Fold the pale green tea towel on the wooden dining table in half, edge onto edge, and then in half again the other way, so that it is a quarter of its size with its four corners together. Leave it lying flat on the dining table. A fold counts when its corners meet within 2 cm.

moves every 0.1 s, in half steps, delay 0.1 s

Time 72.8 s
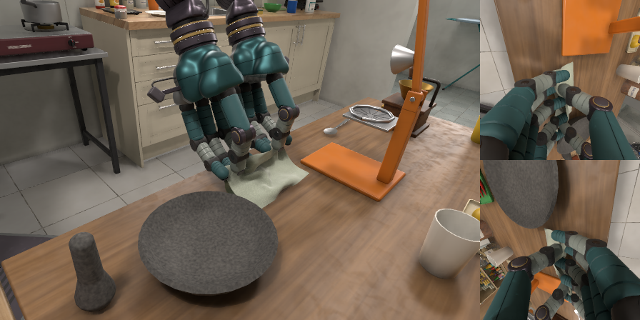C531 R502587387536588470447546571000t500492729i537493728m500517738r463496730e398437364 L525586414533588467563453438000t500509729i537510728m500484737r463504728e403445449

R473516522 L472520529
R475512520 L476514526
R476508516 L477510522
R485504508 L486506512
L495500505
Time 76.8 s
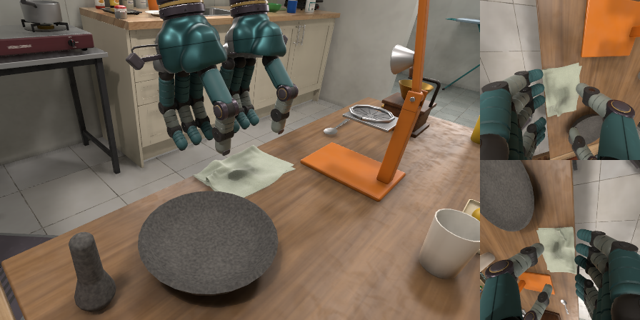C531 R487575396522597485441525577077t500446732i537552735m500551734r463552735e396429352 L518575425518597482569475432078t500554732i537448735m500449735r463448735e401440439

R513454464 L534454485
R512474472 L522474486
R506486487 L511490494
hold
R498496500500500500500
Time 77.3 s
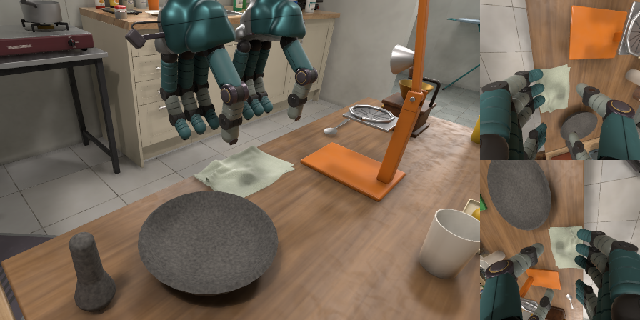C531 R490567390520597486441524577077t500446732i537552735m500551734r463552735e394424345 L525567423517597483569476432078t500555732i537448735m500449735r463448735e403445437

hold
hold
R498496498 L496496499
hold
R500498498502500502500 L503496493500498498500
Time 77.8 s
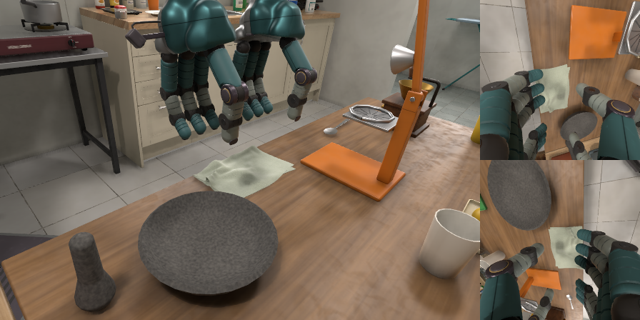C531 R490567389520597486441524577077t500446732i537552735m500551734r463552735e394425345 L524567423517597482569475432078t500555732i537448735m500449735r463448735e403444437

R506500497507498503500 L512498484497492496500
R511504494509496507500 L518502473495486497500
R513506492511494508500 L523506468495482495500
R517510491516494510500 L529510463495480493500
R517516491518494511500 L530512459493478493500
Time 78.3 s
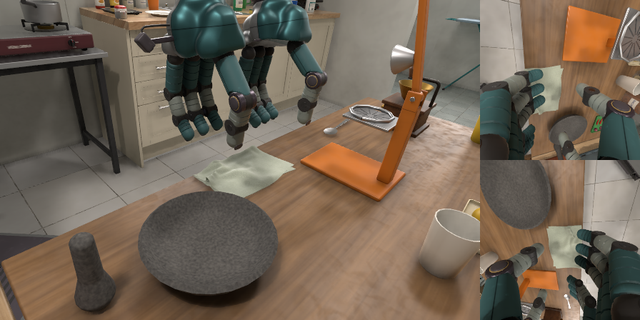C531 R493569389515599493437515576077t500446732i537552735m500551734r463552735e396429340 L530569417522596481575471441078t500555732i537448735m500449735r463448735e404447435

R519524491520494511500 L531516455493478491500
R521528491520494509500 L534520456493476491500
R519532489520494509500 L534524456491476491500
R517534491518494509500 L534526458490476489500
R517536493518494509500 L532526459492478489500
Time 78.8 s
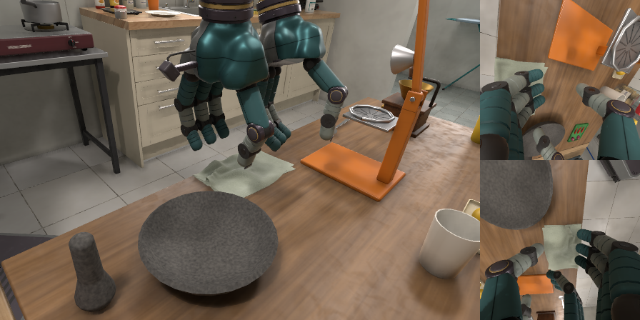C531 R498577387503599510432495573077t500446732i537552735m500551734r463552735e402444330 L540575405532593480585463462078t500555732i537448735m500449735r463448735e406455428

R515534496516494510500 L526526461495480491500
R513532494511496506500 L525522466495484493500
R512528496506498501500 L522520472
R506520499 L514514484499498496500
L503506493
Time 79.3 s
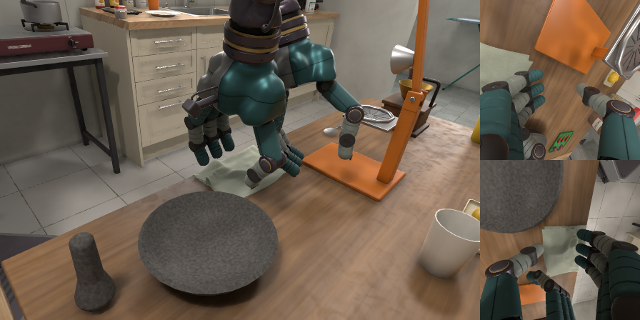C531 R502586386495598521429482568077t500446732i537552735m500551734r463552735e407462328 L548582396539590481587458475078t500555732i537448735m500449735r463448735e407467422

hold
R498494500
hold
hold
hold
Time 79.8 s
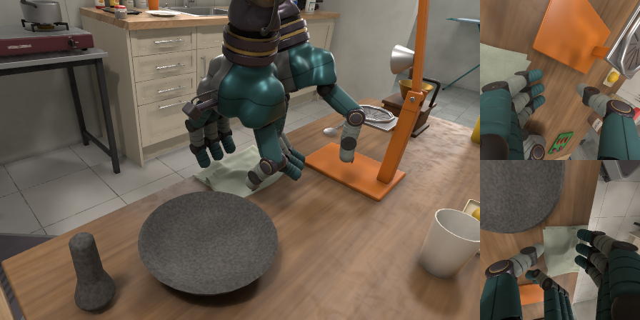C531 R502587386496598520429483569077t500446732i537552735m500551734r463552735e407463328 L548583395540590481587457475078t500555732i537448735m500449735r463448735e407468421

hold
R496496503 L498494502
L499494504
R498496502
hold
hold
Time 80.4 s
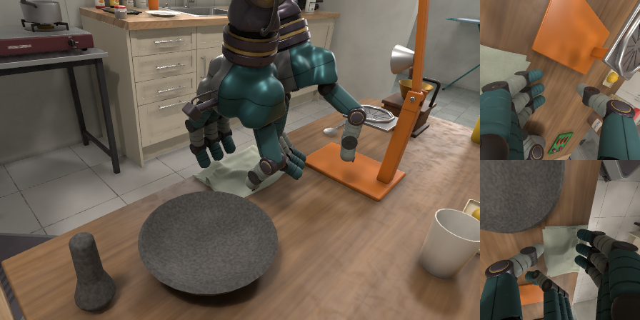C531 R502587386496598520429483569077t500446732i537552735m500551734r463552735e407463328 L549583395540590481587457475078t500555732i537448735m500449735r463448735e407469421

R493508505 L493506509
R487520508 L493518517
R487526508 L495526519
R491520505 L496522511
R494514503 L495514505
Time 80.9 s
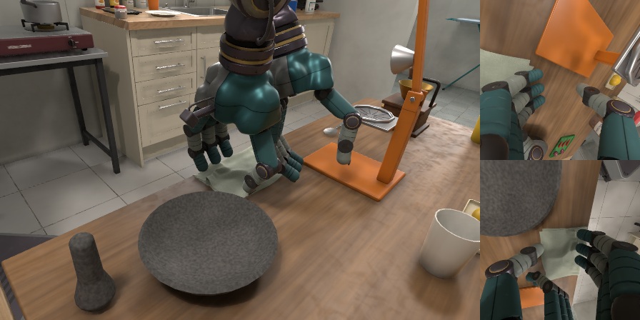C531 R501591387496598520429483569077t500446732i537552735m500551734r463552735e407464328 L548587398540590481587457475078t500555732i537448735m500449735r463448735e408471423

R496510501 L494508503
R496506499 L496504503
R498502500 L496502503
R496502501 L496500503
hold
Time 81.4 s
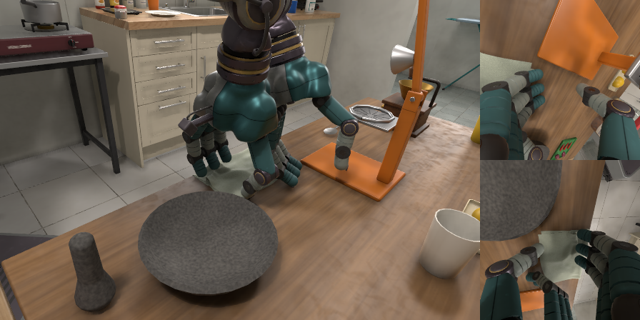C531 R501594388497598520429484569077t500446732i537552735m500551734r463552735e408465328 L548590398540590481587457475078t500555732i537449734m500449735r463448735e408473423

hold
R493502497 L497498505i500498501
R491500495
R489500494t500498500 L499498504
R489500494 L499498504i500497501
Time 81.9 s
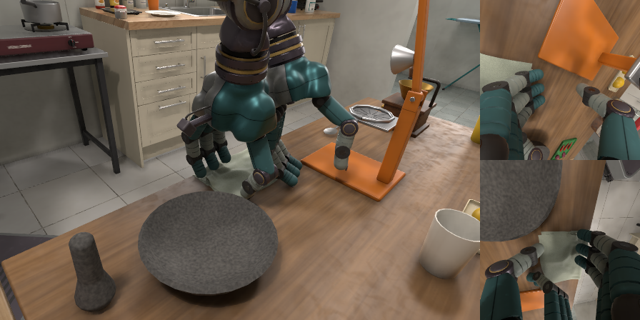C531 R500594387497598520429484569077t500446732i537552735m500551734r463552735e407464328 L548590399540590481587457475078t500555732i537450734m500449735r463448735e408473423

R491500493 L499498504
R491500493 L499498504i500497501
hold
Rt500499501 Li500496500
hold
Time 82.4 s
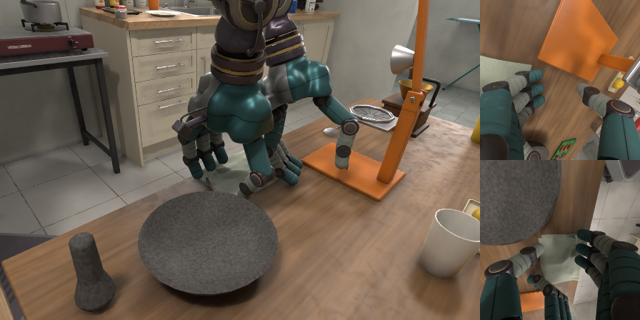C531 R499594386497598520429484569078t500445732i537552735m500551734r463552735e407463326 L549590400540590481587457475078t500555732i537449735m500449735r463448735e408474424

hold
R496494503 L496492501
R497488505 L494486499
R500486512 L490484500
R501488518t500501500 L486488502i500501500
R500498514 L488496504i500502500
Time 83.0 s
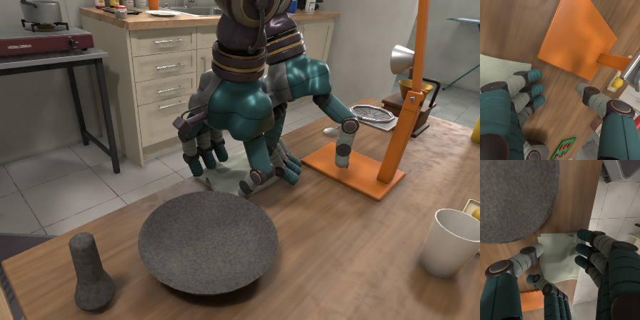C531 R499593387497598520429483569079t500444732i537552735m500551734r463552735e407463326 L548589399540590481587456475078t500555732i537446735m500449735r463448735e408471424

R499508508 L492506501
R498512502 L496506501
R498508500 L496504501i500501500
Rt500499500 L496500501
hold
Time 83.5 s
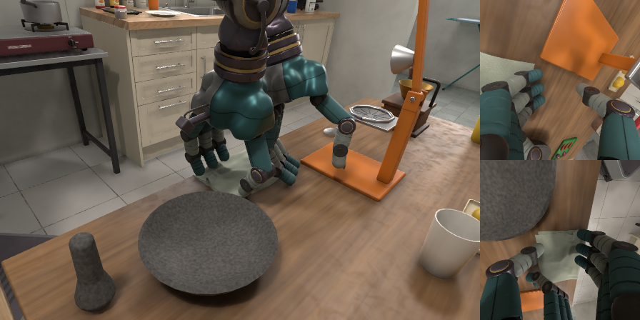C531 R499594389497598520429484569076t500447732i537552735m500551734r463552735e408464328 L547590400540590481587456475078t500555732i537448734m500449735r463448735e408470424

R494504499 L498500502
R490504498t500498500 L500500502
R487502494 L501498504
R487502492t500498500
R489502494 L499498504i500498501
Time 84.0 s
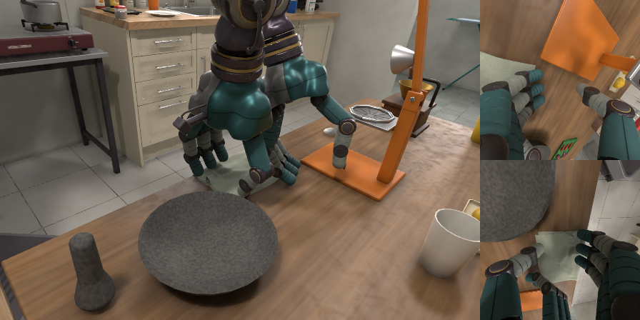C531 R499594389498598520429485569077t500446732i537552735m500551734r463552735e407463327 L547590400539590481587457475078t500555732i537449734m500449735r463448735e408471424

R491502495 L501498504
R493502495e503526493
Re503526495
Rt500498501 Li500497501
hold
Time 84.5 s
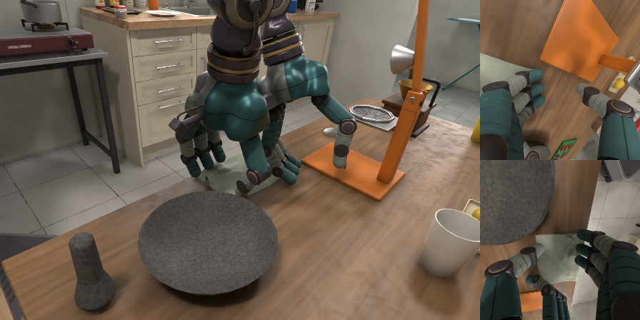C531 R497594388498598520429484569077t500446731i537552735m500551734r463552735e407462325 L548590400539590482587457475078t500555732i537449735m500449735r463448735e408472424

Lt500497500i500502500m500503500r500503500
R496498499 L498494502t500491500i500508500m500509500r500509500
R496490499 L498486500t500488500i500512500m500512500r500513500
R496476499 L498470500t500493500i500505500m500505500r500505500
R496460499 L494460501500502500500t500492498i500504499m500504499r500504499
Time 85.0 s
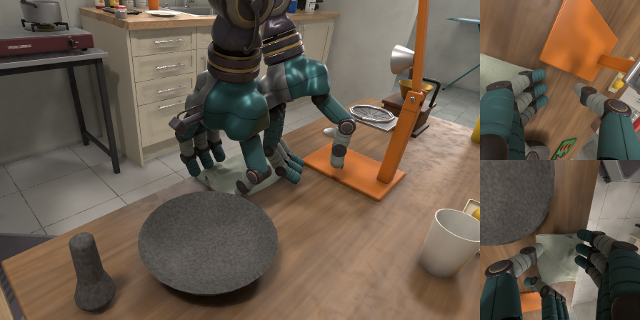C531 R497593388497598520429484569079t500444732i537552735m500551734r463552735e407462325 L548589400540590481587457475060t500546732i537458735m500458735r463458735e408471424

R487440496498500500500t500501500 L488460502504516501500t500498500i500502500m500502500r500503500
R479428493494500501500 L484466502508528501500t500496499r500503499
R474426490494500499500 L483472505508534501500t500487497i500507499m500507499r500508499
R470434489494500499500 L481474505508536501500t500500501i500501500m500501500r500501500
R467446485492500501500 L479476505508536501500t500491498i500505499m500505499r500505499
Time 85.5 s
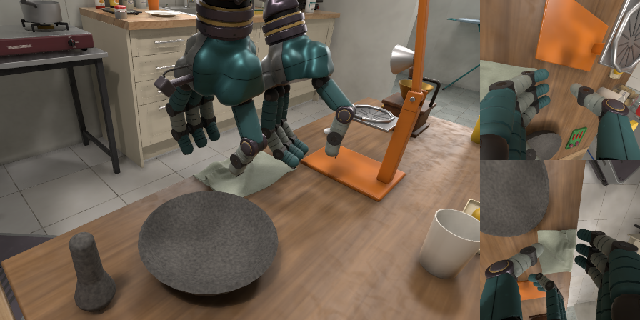C531 R493577386499599517429487570079t500445732i537552735m500551734r463552735e403449322 L545581401535591479579459455046t500537730i537463734m500463734r463464734e408466426

R463454484492500503500 L478476501508534501500t500504502i500499501m500499501r500498501
R461464484492500501500 L476480504509534503500
R461472484492500501500 L474480502509534503500
R461480486492498501500 L472484504509534503500r500499500
R463486484492498501500 L470484505509534503500
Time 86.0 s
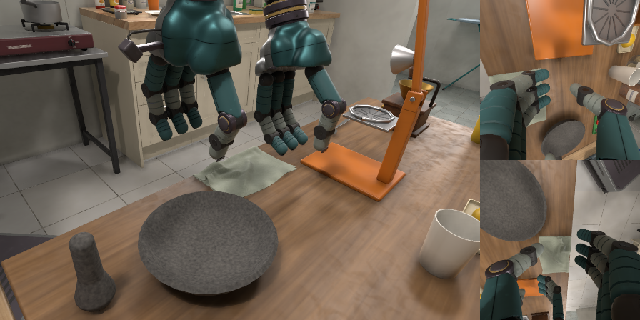C531 R483568381500599510430493571079t500445732i537552735m500551734r463552735e396434319 L539576401527593477560465428048t500539732i537463735m500463735r463463735e408464429

R463494482492500503500 L470486505509534503500
R463498484494500503500 L470486503508534501500
R466504487494500501500 L470490503508534501500
R470508487492500499500 L470490503509534503500
R472514488492500501500 L468494503509534503500
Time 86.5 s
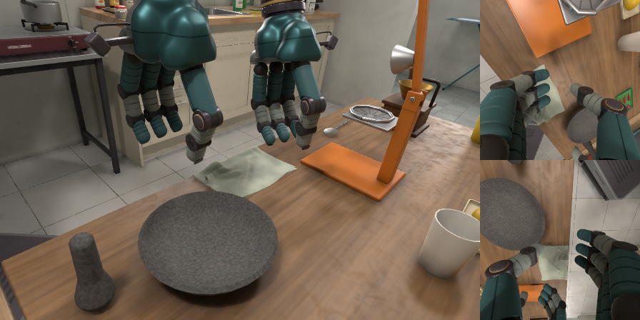C531 R474568376500600504429497571078t500445732i537552735m500551734r463552735e392426318 L532573402519596478532473409049t500540732i537463735m500462735r463462735e407461431

R477518494494500501500 L468496503509534503500
R485510496 L470496503509536503500
L468496503509534503500
L468500503510534502500
L468500503510534502500
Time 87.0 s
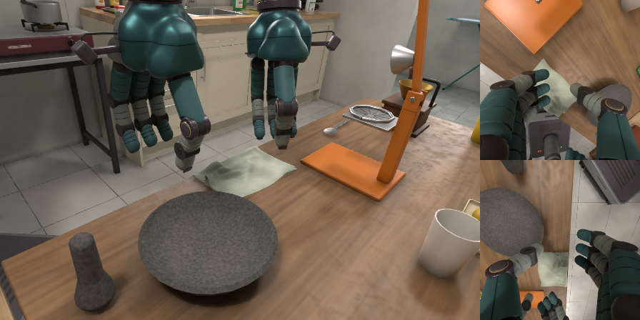C531 R470571375500600501429500571078t500445732i537552735m500551734r463552735e391424319 L525573403511598481500481402049t500540732i537463735m500462735r463462735e407460430

L472502502510534502500
L472502502509534503500
L472506500509534503500
L472506500510534500500
L474508500510534500500
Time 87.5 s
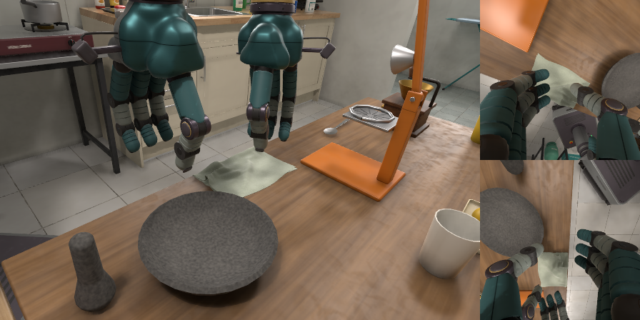C531 R470571375500600501429500571078t500445732i537552735m500551734r463552735e391424319 L518575404504599488468490406049t500540732i537463735m500462735r463462735e406458428

L476508502510534502500
L476512504510534502500
L478514501509534503500
L480512499510534502500
L482514501510532500500
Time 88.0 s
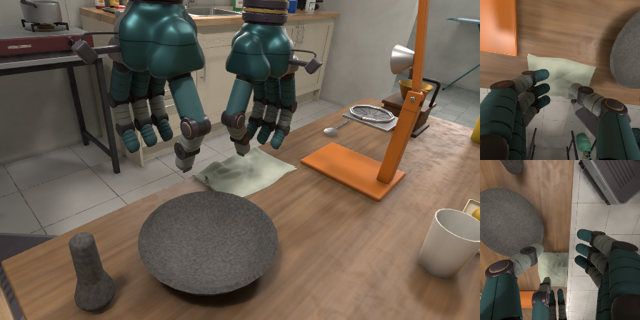C531 R470571375500600501429500571078t500445732i537552735m500551734r463552735e391424319 L512579404501600496438497421049t500540732i537463735m500462735r463462735e406457425

L488508500506518501500
hold
L498494502500500500500
hold
L496496501
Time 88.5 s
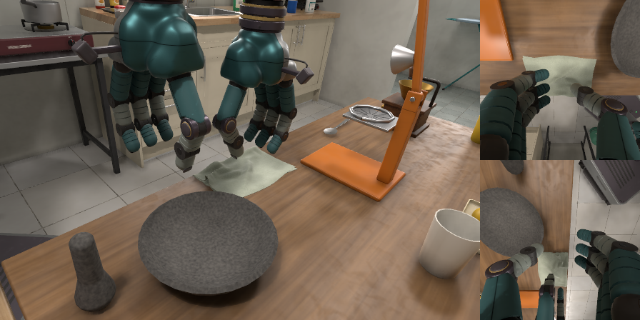C531 R470571375500600501429500571078t500445732i537552735m500551734r463552735e391424319 L511581404500600500429500429049t500540732i537463735m500462735r463462735e405457423

hold
hold
L498496500
L498498498
L496498499
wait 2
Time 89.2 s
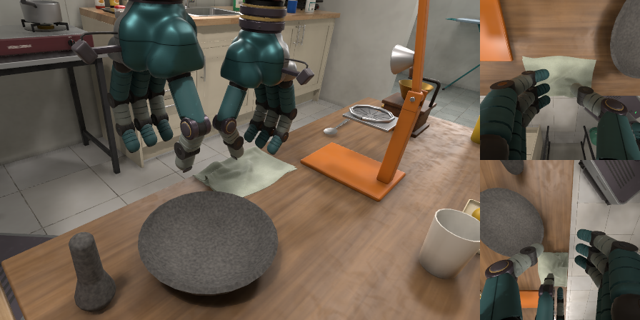C531 R470571375500600501429500571078t500445732i537552735m500551734r463552735e391424319 L510581404500600500429500429049t500540732i537463735m500462735r463462735e405458422

hold
L494518501
L492540501
L492550503
L494542503
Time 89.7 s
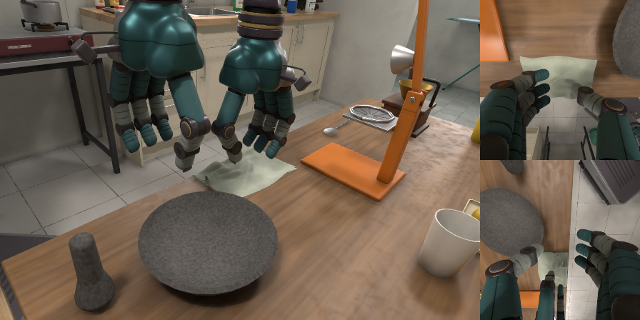C531 R470571375500600501429500571078t500445732i537552735m500551734r463552735e391424319 L510586404500600500429500429049t500540732i537463735m500462735r463462735e406460422

L496530501
L496522501
L496512501
L498506500
L498502500
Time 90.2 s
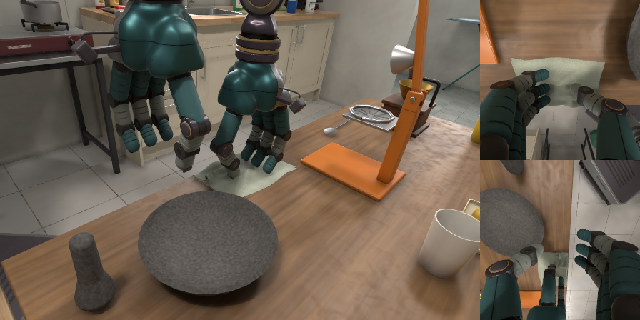C531 R470571375500600501429500571078t500445732i537552735m500551734r463552735e391424319 L510595404500600500429500429049t500540732i537463735m500462735r463462735e407465422

hold
L496498501498500500500t500501500
hold
L496500501500500500500i500499500
L496502501
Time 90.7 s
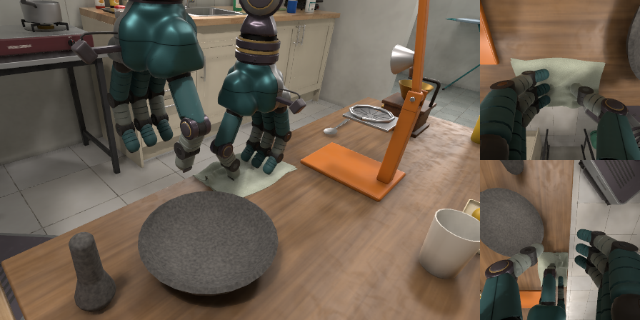C531 R470571375500600501429500571078t500445732i537552735m500551734r463552735e391424319 L510595404500600499429500429049t500540732i537463735m500463735r463462734e407466422

L496504501502500498500m500499500
hold
Li500499500
hold
hold
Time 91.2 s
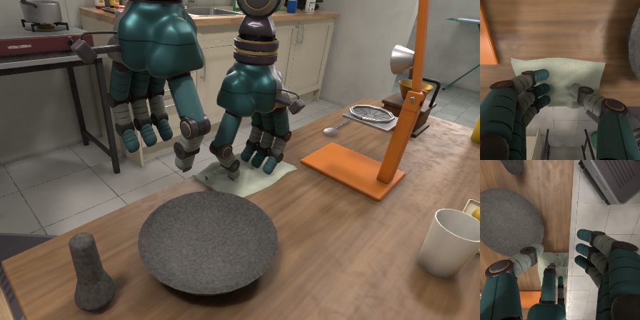C531 R470571375500600501429500571078t500445732i537552735m500551734r463552735e391424319 L510595404501600500429501429049t500540732i537462735m500462735r463462734e407465422

Lt500496500i500505500m500505500r500505500
hold
Lt500495500i500505500m500505500
Lt500496500i500505500m500505500r500505500
Lt500496500i500505500m500505500
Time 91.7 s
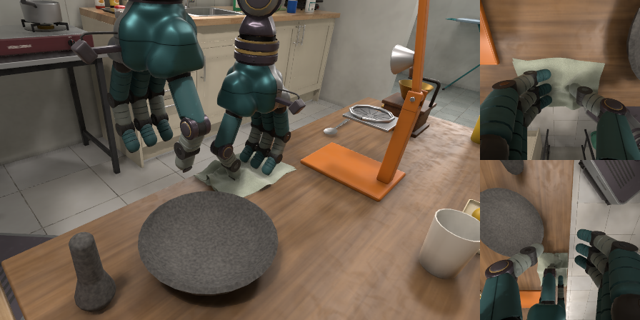C531 R470571375500600501429500571078t500445732i537552735m500551734r463552735e391424319 L510595404501600500429501429041t500536732i537467734m500467734r463467734e407465422

L496502503502500500500t500496500i500505500m500505500r500504500
Lt500496500i500505500m500505500r500504500
L496504501502500498500t500496500i500505500m500505500r500504500
Lt500496500i500505500m500505500r500504500
Li500505500m500505500r500504500
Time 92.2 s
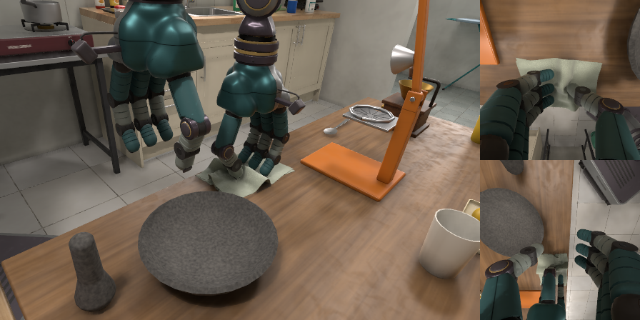C531 R470571375500600501429500571078t500445732i537552735m500551734r463552735e391424319 L510595404501600501429501429029t500531731i537475734m500475734r463473734e407464421

Lt500497500i500505500m500505500r500504500
Lt500497501i500505500m500505500r500504500
L496502503502500498500t500497501i500505500m500505500r500504500
Lt500497501i500505500m500505500r500504500
Lt500496500i500505500m500505500r500504500
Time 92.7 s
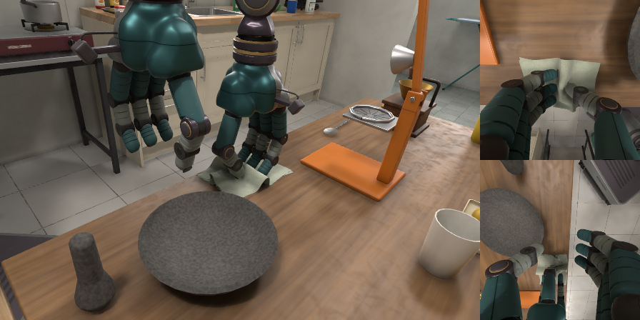C531 R470571375500600501429500571078t500445732i537552735m500551734r463552735e391424319 L510595403502600501429502429018t500528732i537482734m500482735r463479734e406464421

L497504505504500499500t500495500i500505500m500505500r500504500
Lt500495500i500505500m500505500r500504500
Lt500496500i500505500m500505500r500504500
Lt500496500i500505500m500505500r500504500
Lt500496500i500505500m500505500r500504500
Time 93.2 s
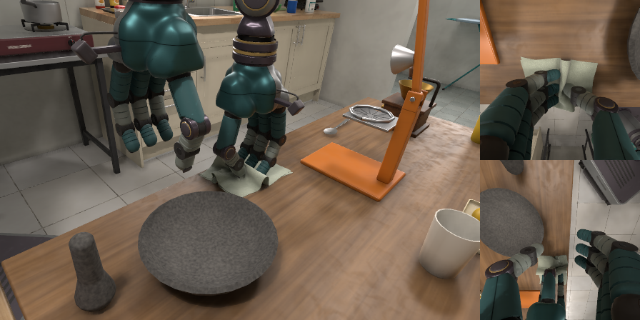C531 R470571375500600501429500571078t500445732i537552735m500551734r463552735e391424319 L509595404502600502429502429004t500522731i537489735m500489735r463485734e406464421

Li500505500m500505500r500504500
Lt500501501m500505500r500505500
Lm500502499r500505500
Lt500501500r500505500
Lt500499500m500503499r500499500
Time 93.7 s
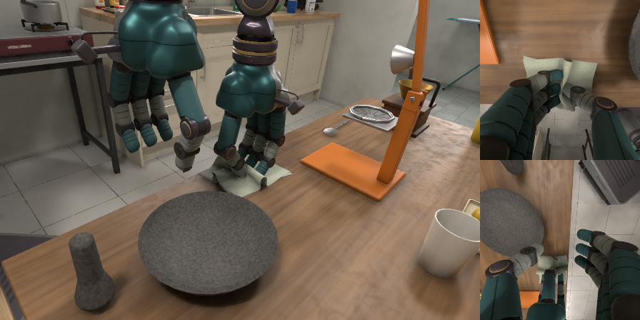C531 R470571375500600501429500571078t500445732i537552735m500551734r463552735e391424319 L510595404502600502429503429001t500521732i537495735m500491736r463491734e406463421

Lt500490496i500505498m500509497r500503498
Lt500480491i500511495m500514494r500508495
Lt500472487i500514493m500518492r500513494
hold
hold
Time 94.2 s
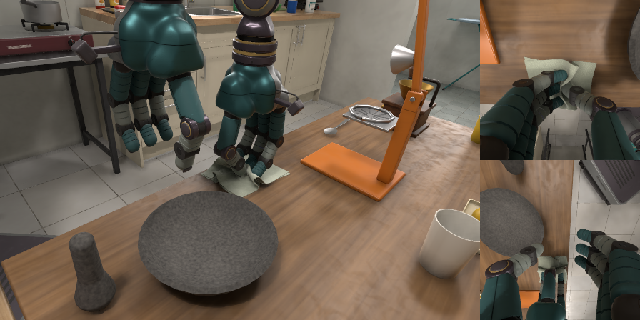C531 R470571375500600501429500571078t500445732i537552735m500551734r463552735e391424319 L509595403502600502429503429000t500518731i537506729m500490735r463501730e406463420

hold
L499502504i500501500
L499496504498500500500
L497486505
L497476505498500502500m500522491
L498466500498500502500
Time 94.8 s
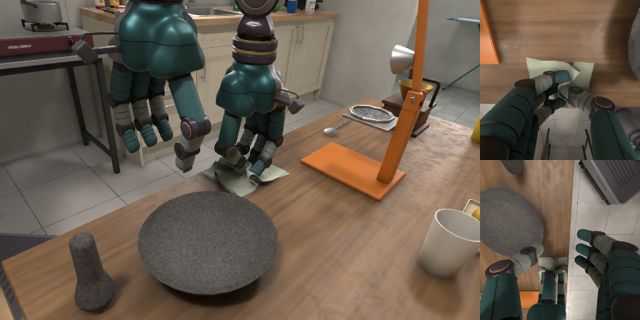C531 R470571375500600501429500571078t500445732i537552735m500551734r463552735e391424319 L509595404502600502429502429000t500514730i537509728m500487737r463504728e406462421

L498464500496500503500
L498466500t500479489
L498478502
L496490503
Lm500525490
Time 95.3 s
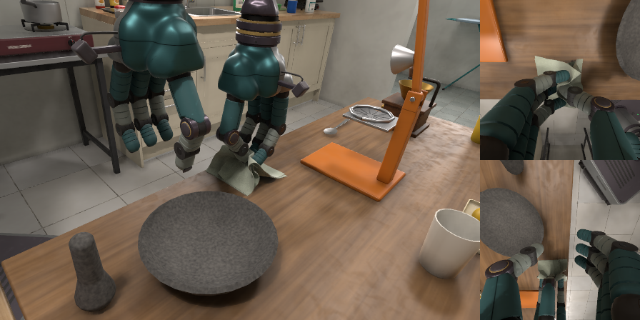C531 R470571375500600501429500571078t500445732i537552735m500551734r463552735e391424319 L510587404501600500429500429000t500513729i537509728m500486737r463505728e406459422

hold
Lr500501500
hold
hold
L496472501
L498446498
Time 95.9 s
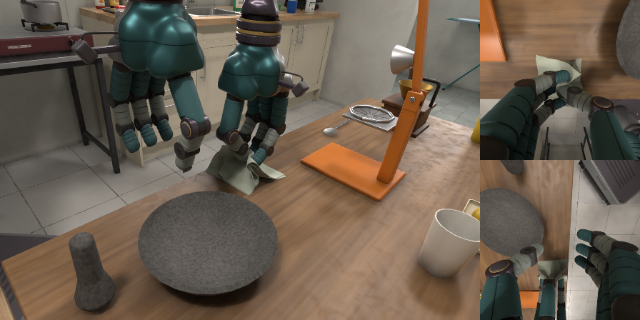C531 R470571375500600501429500571078t500445732i537552735m500551734r463552735e391424319 L509587404500600500429500429000t500512729i537509728m500485738r463505728e406459422

L501432496500498500500
L501436496500494500500
L503450493498482500500
L505462493496470499500
L503476493493464497500
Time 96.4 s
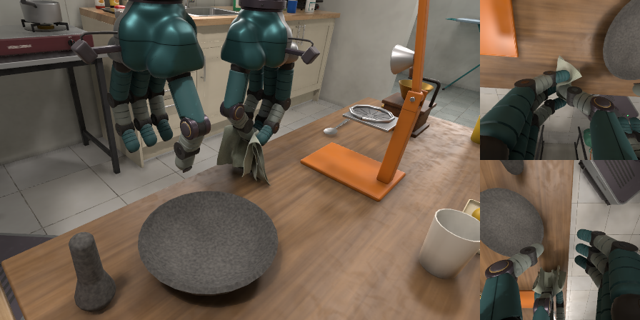C531 R470571375500600501429500571078t500445732i537552735m500551734r463552735e391424319 L511572402501600499437500422000t500512729i537509728m500485738r463505728e404452422

L503488493493464495500
L507492493491464493500
L509490491491464493500
L510490488489464496500
L512492484489464496500
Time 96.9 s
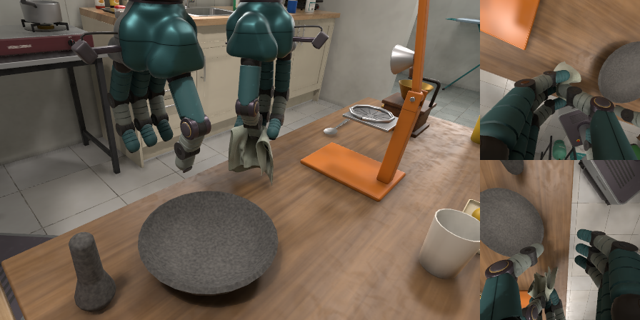C531 R470571375500600501429500571078t500445732i537552735m500551734r463552735e391424319 L513570400507599493468495406000t500511728i537509728m500485738r463505728e402446423

L514494486489464496500
L512496484489466496500
L510496486489472496500
L509496491491480495500
L507494493491484497500
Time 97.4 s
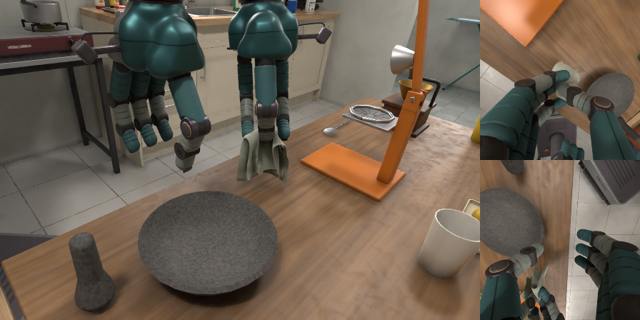C531 R470571375500600501429500571078t500445732i537552735m500551734r463552735e391424319 L518569395514598486498486401000t500511728i537509728m500485738r463505728e402444423

L505496493493484497500
L505496491493482497500
L505496491491482497500
L505496493492482499500
L505498493492482499500
